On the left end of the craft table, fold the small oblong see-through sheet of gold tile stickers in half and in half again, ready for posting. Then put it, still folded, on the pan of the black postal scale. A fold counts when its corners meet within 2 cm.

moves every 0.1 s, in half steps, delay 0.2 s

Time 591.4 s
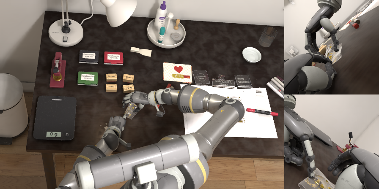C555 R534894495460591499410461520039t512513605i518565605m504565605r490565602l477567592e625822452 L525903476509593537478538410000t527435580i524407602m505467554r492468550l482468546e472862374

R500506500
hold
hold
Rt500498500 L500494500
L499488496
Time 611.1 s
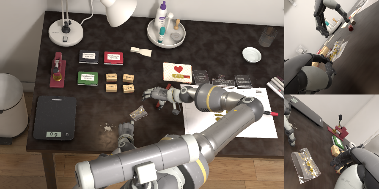C555 R558886498478597509410476538068t513499604i517580606m504580606r489580603l476581589e635804444 L530899466492592539486538408000t527435580i524408602m505467554r492468550l482468546e477869368

L500500500
Le495496504
R500500500
hold
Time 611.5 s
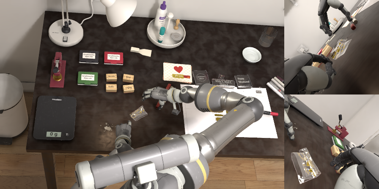C555 R558887498478597509410476538068t513499604i517580606m504580606r489580603l476581589e635804444 L529898465492592539486538408000t527435580i524408602m505467554r492468550l482468546e476868368

hold
hold
R501498502497498491500t500505500i500498500m500497500r500498500l500499500
R499496503493496479500t500508500i500494500m500493500r500494500l500496501
R499498503489494474500t500511500i500491500m500491500r500491500l500494502
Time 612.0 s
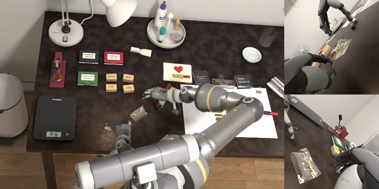C555 R558886498481598508410479537067t513500604i517579606m504579606r489579603l476580590e634803445 L529898465492592539486537408000t527435580i524408602m505467554r492468550l482468546e475868368

R498496505487494470500t500506500i500490500m500490500r500490500l500492502
R499496509490490472500t500505500i500495500m500495500r500496500l501491501
R496498512496480482500t500504500i500496500m500495500r500496500
R493500515498470494500t500502500i500500499m500499499l500497500
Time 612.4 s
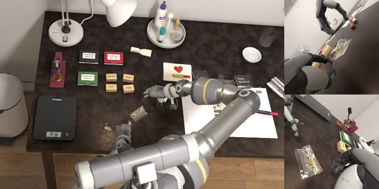C555 R559886499501600500405502533047t513509604i517569606m504568606r489569603l477571592e630800450 L529898465492592539486537408000t527435580i524408602m505467554r492468550l482468546e475868368

R491502516500466500500t500506500i500497500m500498500
R490504514500464500500t500501500i500498500
R490502514500464500500t500502500
R491502516500466500500t500499500
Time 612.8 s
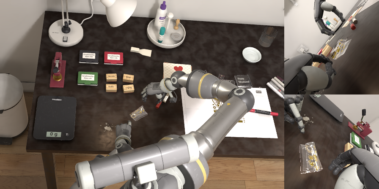C555 R557886502504600500400504508040t513514604i517566605m504566605r489567603l477568592e626805453 L529898465492592539486537408000t527435580i524408602m505467554r492468550l482468546e475868368

R491504516500466500500
R491504516499466503500
R490504520498468505500
R491504522496470508500
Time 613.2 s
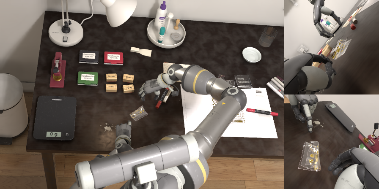C555 R555887506503600501402503481040t513513604i517566605m504566606r489567603l477568592e620810458 L529898465492592539486537408000t527435580i524408602m505467554r492468550l482468546e475868368

R492506524497470510500
R492506524497470510500e456526524
R492504524497470510500
R493504522496474512500
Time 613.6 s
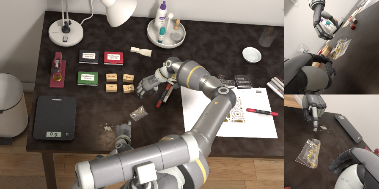C555 R553888511496600498409496459040t513513604i517566605m504566606r489567603l477568592e612817463 L529898465492592539486537408000t527435580i524408602m505467554r492468550l482468546e475868368

R500506511490486519500
R501506504483496525500
R503506503482500528500
R503506503485500524500
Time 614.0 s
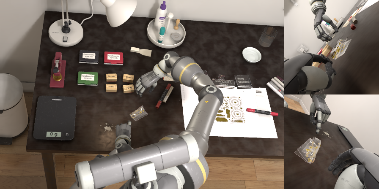C555 R552888514485598491416483449040t513513604i517566605m504566606r489567603l477568592e603823466 L529898465492592539486537408000t527435580i524408602m505467554r492468550l482468546e475868368

R503504501492500513500
hold
hold
hold
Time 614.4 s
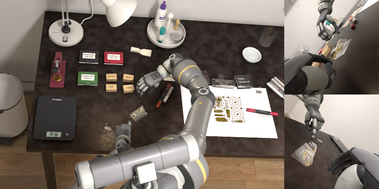C555 R552889514471594482420466451040t513513604i517566605m504566606r489567603l477568592e599827466 L529898465492592539486537408000t527435580i524408602m505467554r492468550l482468546e475868368

Rt501500500i500501500
Rt517509500i501512499m499506501r500501500
Rt538527492i502530494m499524501r499511501l499504499
Rt543545478i504545483m500543494r498529497l496513497
Rt525556465i504537481m500548485r497543487l492524489
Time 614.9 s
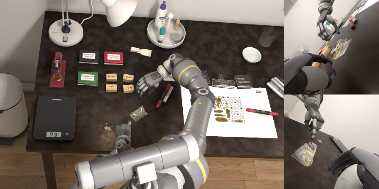C555 R552889514471594483420466451041t523517605i518573605m503570606r489568603l477568592e599827466 L529898465492592539486537408000t527435580i524408602m505467554r492468550l482468546e475868368

Rt497552464m501534484r497537484l492527484
Rt486532477i501508493l495518487
Rt490512493i501505495m500508493r499508493
Rt496500503i501499501m500492505r500501498l499503497
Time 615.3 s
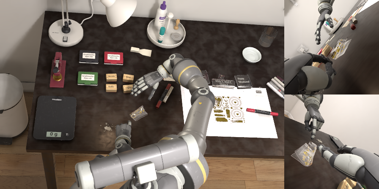C555 R552889514471594483420467451023t553584564i522616586m504623592r486615589l468598577e599827466 L529898465492592539486537408000t527435580i524408602m505467554r492468550l482468546e475868368

Rt496492510i502489510m500448516r501472514l500491507
Rt489487513i502482514m501414492r505429504l506458512
Rt481483512i501480513m501425456r506419468l513434490
Rt483487506r504448448l512446465
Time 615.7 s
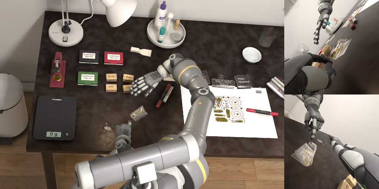C555 R552889514471594483420467451000t544579573i524608593m503571605r488583601l469585585e599827466 L529898465492592539486537408000t527435580i524408602m505467554r492468550l482468546e475868368

Rt489493503i500491504l510476461
Rt496498500i500496502
Rt500499500m500501495l501500493
R502502499501502497500t500499500l500500497 L495500493500502500500
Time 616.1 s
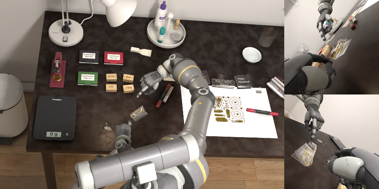C555 R552889514471594483420466451000t528567580i524593601m505533558r492531551l481531550e599827466 L529898465492592539486537408000t527435580i524408602m505467554r492468550l482468546e475868368

R508508499505510490500 L488500472500512500500
R514514497509518484500t500499500l500500499 L481502454500520500500
R516516497510520481500 L479504448500522500500
R514516497509520482500 L484506455500520500500
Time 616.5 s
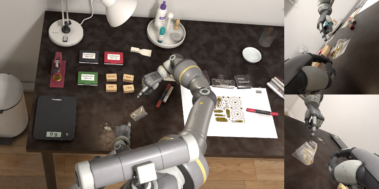C555 R553891514476596486415472454000t527566579i524592602m505534554r492531550l481531546e605825465 L527898461494592539480537409000t527435580i524408602m505467554r492468550l482468546e469868364

R511514494507518483500 L491504475
R509514488507514483500
R508512487505514485500
R506512487504512488500
